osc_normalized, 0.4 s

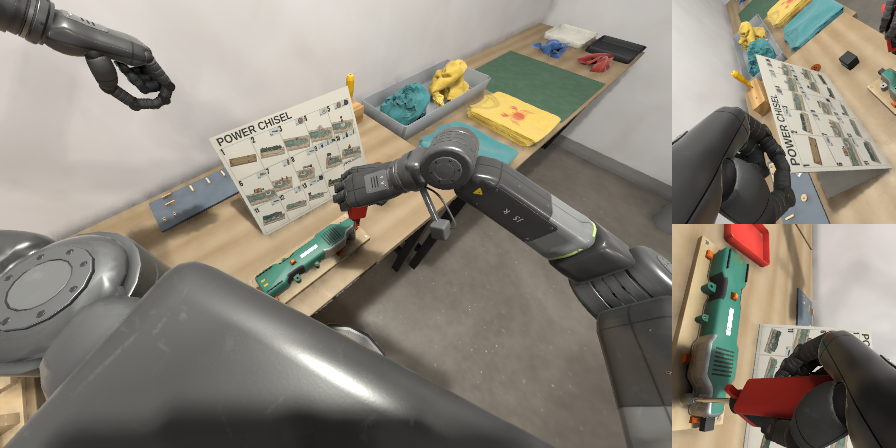R 359 125 208, 38 26 -89, -58 82 0, 36, tips 16 21 124, 22 72 126, 5 72 125, -12 72 122, -27 67 109. L 267 488 383, 0 0 -100, -91 42 0, 0, tips 16 -43 106, 20 -49 107, 7 -43 68, -10 -41 61, -21 -40 55. Base. Head 26 57. Camera 53 33 615, 49 23 -84, 43 -90 0

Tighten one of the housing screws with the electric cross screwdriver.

[0.000, 0.000, 0.000, 0.000, 0.000, 0.000, 0.57, 0.000, 0.000, 0.000, 0.000, 0.000, 0.000, 0.000, 0.000, 0.000, 0.000, 0.000, 0.000, 0.000, 0.000, 0.000, 0.000, 0.000, 0.000, 0.000, 0.000, 0.000, 0.99, 0.000, 0.000, 0.000, 0.000, 0.000, 0.000, 0.000, 0.000, 0.000, 0.000, 0.000, 0.000, 0.000, 0.000, 0.000, 0.000, 0.000, 0.000, 0.000, 0.000]
